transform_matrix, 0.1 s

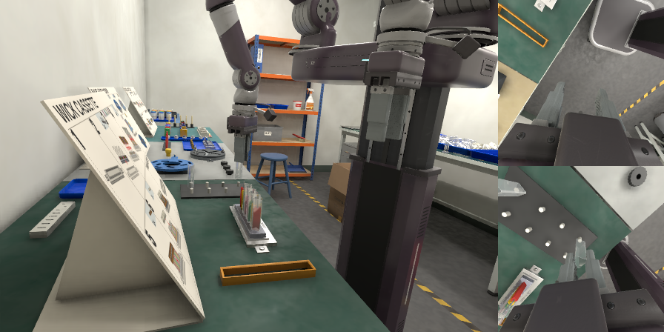R 254 -238 96, 0 0 -100, -87 -49 0, 18. L 267 191 232, 0 0 -100, -100 -8 0, 50. Base. Camera 746 456 284, -58 -78 -24, -81 59 6
right matrix: 0.493 -0.870 -0.001 0.254 -0.870 -0.493 -0.003 -0.238 0.002 0.003 -1.000 0.096; gripper: 0.018
left matrix: 0.082 -0.997 0.000 0.267 -0.997 -0.082 0.002 0.191 -0.002 0.000 -1.000 0.232; gripper: 0.050
base: 0.000 0.000 0.000

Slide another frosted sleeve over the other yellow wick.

right matrix: 0.604 -0.797 -0.002 0.255 -0.797 -0.604 -0.003 -0.238 0.001 0.003 -1.000 0.131; gripper: 0.015
left matrix: 0.082 -0.997 0.001 0.267 -0.997 -0.082 0.000 0.191 0.000 -0.001 -1.000 0.232
